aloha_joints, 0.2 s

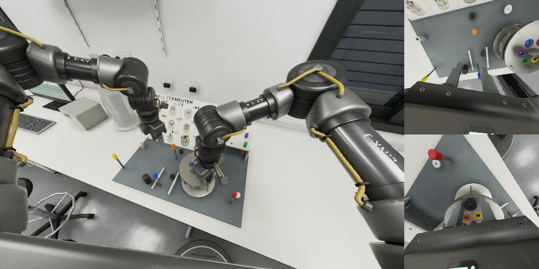R joints 100 -4 -106 112 -71 4 158, 384 12 172, 0 0 -100, -73 68 0, 36. L joints 115 31 -119 111 -68 14 -49, 498 240 241, 0 0 -100, -59 -81 0, 42. Torso joints 885. Base. Camera 130 9 683, 69 7 -72, 10 -99 0
[2.008, 0.548, -2.073, 1.940, -1.193, 0.253, -0.853, 0.38, 1.753, -0.069, -1.842, 1.959, -1.241, 0.062, 2.766, 0.33, 0.885, 0.000, 0.000, 0.000]

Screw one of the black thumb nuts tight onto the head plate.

[2.008, 0.548, -2.073, 1.941, -1.193, 0.253, -0.853, 0.38, 1.754, -0.069, -1.843, 1.960, -1.241, 0.063, 2.747, 0.38, 0.885, 0.000, 0.000, 0.000]
